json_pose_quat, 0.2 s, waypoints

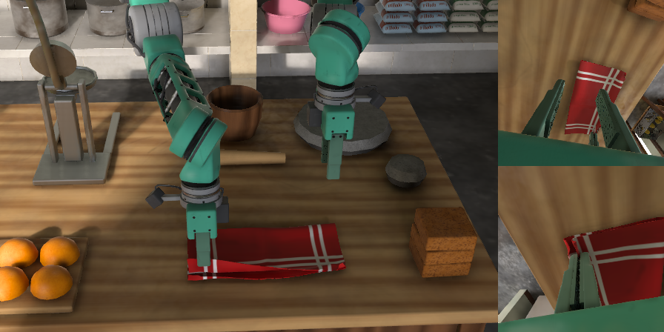R 675 -77 15, 16 1 -99, -99 -2 -16, 2. L 554 153 132, 7 0 -100, 100 2 7, 49. Base. Camera 1540 -42 807, -83 4 -56, 5 100 0
{"right": {"position": [0.675, -0.077, 0.015], "rotation": [0.057, -0.713, 0.697, -0.054], "gripper": 0.002}, "left": {"position": [0.554, 0.153, 0.132], "rotation": [0.023, 0.699, 0.714, 0.023], "gripper": 0.049}, "base": [0.000, 0.000, 0.000]}

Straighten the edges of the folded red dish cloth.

{"right": {"position": [0.673, -0.077, 0.016], "rotation": [0.055, -0.713, 0.697, -0.053], "gripper": 0.000}, "left": {"position": [0.555, 0.153, 0.132], "rotation": [0.019, 0.699, 0.714, 0.021]}}
